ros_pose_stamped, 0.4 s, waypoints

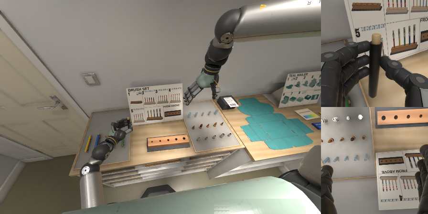R 493 -268 378, 0 0 -100, 0 100 0, 126, tips 0 -75 145, 23 74 147, 0 74 147, -23 74 147. L 547 146 152, 85 -42 -31, -44 -90 0, 12, tips 0 16 144, 23 -14 147, 0 -14 146, -23 -13 147. Base. Head -8 48. Camera 132 -12 750, 66 -9 -75, -14 -99 0
right_pose: {position: {x: 0.4934, y: -0.2675, z: 0.3775}, orientation: {x: 0.000, y: -1.000, z: 0.000, w: 0.001}}
right_gripper: {position: 0.1261}
right_thumb: {thumb_x: 0.0000, thumb_y: -0.0753, thumb_z: 0.1451}
right_index: {index_x: 0.0230, index_y: 0.0736, index_z: 0.1467}
right_middle: {middle_x: 0.0000, middle_y: 0.0736, middle_z: 0.1467}
right_ring: {ring_x: -0.0230, ring_y: 0.0736, ring_z: 0.1467}
left_pose: {position: {x: 0.5471, y: 0.1462, z: 0.1523}, orientation: {x: 0.787, y: -0.181, z: 0.574, w: 0.134}}
left_gripper: {position: 0.0122}
left_thumb: {thumb_x: 0.0000, thumb_y: 0.0160, thumb_z: 0.1442}
left_index: {index_x: 0.0230, index_y: -0.0142, index_z: 0.1468}
left_middle: {middle_x: 0.0000, middle_y: -0.0139, middle_z: 0.1462}
left_ring: {ring_x: -0.0230, ring_y: -0.0133, ring_z: 0.1466}
base: {forward: 0.0000, left: 0.0000, turn_left: 0.000}
head: {pan: -0.140, tilt: 0.839}

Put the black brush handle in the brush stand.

right_pose: {position: {x: 0.4935, y: -0.2676, z: 0.3772}, orientation: {x: 0.000, y: -1.000, z: 0.000, w: 0.000}}
left_pose: {position: {x: 0.5213, y: 0.0601, z: 0.1619}, orientation: {x: 0.725, y: -0.201, z: 0.635, w: 0.178}}
left_gripper: {position: 0.0001}
left_thumb: {thumb_x: 0.0000, thumb_y: 0.0020, thumb_z: 0.1382}
left_index: {index_x: 0.0230, index_y: -0.0062, index_z: 0.1437}
left_middle: {middle_x: 0.0000, middle_y: -0.0049, middle_z: 0.1432}
left_ring: {ring_x: -0.0230, ring_y: -0.0043, ring_z: 0.1426}
